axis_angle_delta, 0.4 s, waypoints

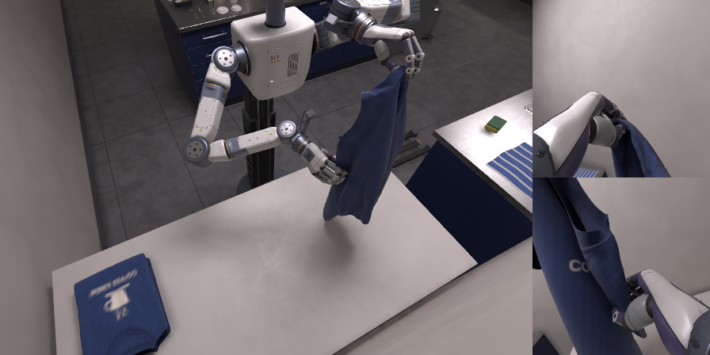R 602 -42 437, 56 71 -42, 83 -47 31, 26, tips 16 32 122, 21 71 125, 4 75 124, -12 75 122, -27 77 109. L 628 19 782, 74 0 -67, -61 -42 -68, 0, tips 14 -49 120, 19 -59 126, 4 -59 125, -12 -52 122, -28 -55 109. Base. Camera 997 -526 1183, -52 27 -81, 46 89 0

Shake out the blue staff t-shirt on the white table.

right position: 0.0 0.0 0.0; rotation: -0.07 -0.16 -0.98 0.2; gripper: 1.9; thumb: -0.1 0.0 0.0; index: 0.0 -0.4 0.0; middle: 0.0 -0.6 0.0; ring: 0.0 -0.7 0.0; little: 0.0 -0.7 0.0
left position: 0.0 0.0 0.0; rotation: 0.49 -0.69 -0.54 0.1; thumb: 0.5 -2.2 -1.2; index: 0.0 2.1 -0.9; middle: 0.1 0.9 -0.4; ring: 0.0 -0.1 0.0; little: 0.0 0.0 0.0
base: 0.0 0.0 0.0
